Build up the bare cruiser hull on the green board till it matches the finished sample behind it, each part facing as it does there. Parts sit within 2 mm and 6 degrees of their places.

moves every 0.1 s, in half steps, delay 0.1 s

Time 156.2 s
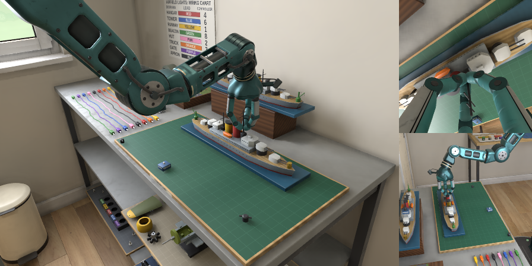C527 R527595447500600500457500409000t500496652i507504652m490506652e467546392

Ri494499497m506497497
R499502498502496499500i494499497m506497497
R496504498502492499500t500501500i494499497m506497497
R496508498i495499498m506498497
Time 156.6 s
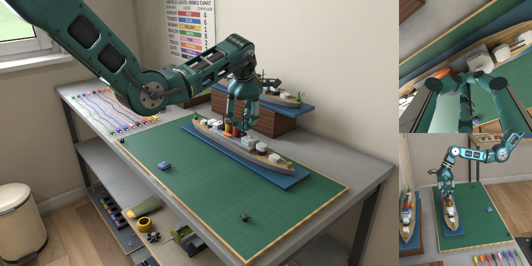C527 R527595447500600500459500409000t500496652i507504652m490506652e467546392

R499510498i495499498m506498497
R500512500i495499498m506498497
R500512500i494499498m506498497
Ri494499497m506498497
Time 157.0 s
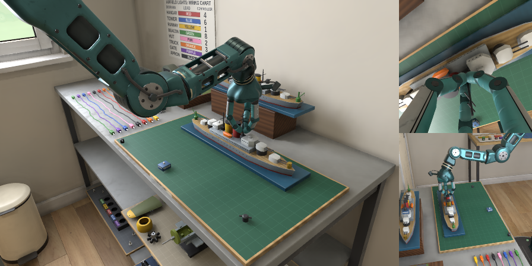C527 R526597447500600501461501408000t500496652i507504653m490506652e466546391

Ri494499497m505498497
Ri494499497m506498497
Ri495499498m506498498
Rt500500499i496499498m504498498
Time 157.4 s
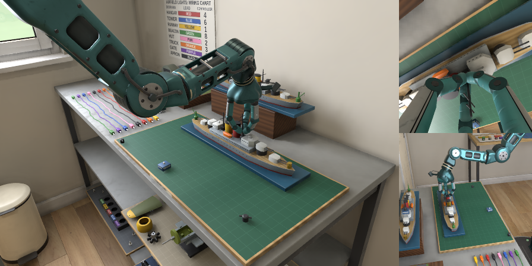C527 R526598447500600501461501408000t500496652i507504652m490506652e466546391

Rt500500499i499500499m502499499
R500500500t500499500i501500500m499500500
Ri501501500m499501500
Rt500498501i502501500m498501500
Rt500497501i502501500m498501500
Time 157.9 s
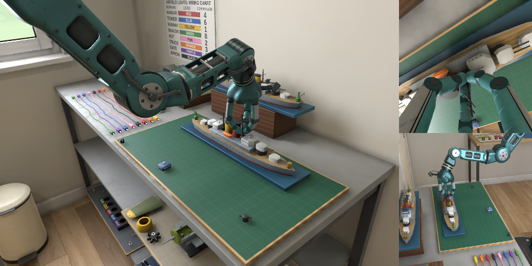C527 R526598447500600500461500408002t500495652i508505652m489506653e466546391

R500498500t500492500i505503500m495503500
R500496500t500487500i509505500m491505500
R500494500t500484500i512507500m488507500
R500492500m492505500
